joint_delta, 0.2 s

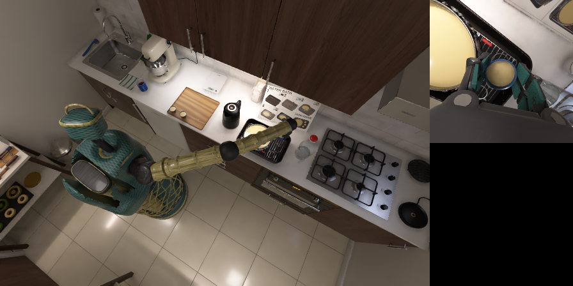R joints 120 46 11 46 -25 -65 -50, 855 -794 144, 16 6 -99, 37 -93 1, 55. Torso joints 694. Base. Camera 48 -779 1544, 31 24 -92, 55 -83 -3

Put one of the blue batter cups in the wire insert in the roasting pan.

R490501503496503504497494 B500500500
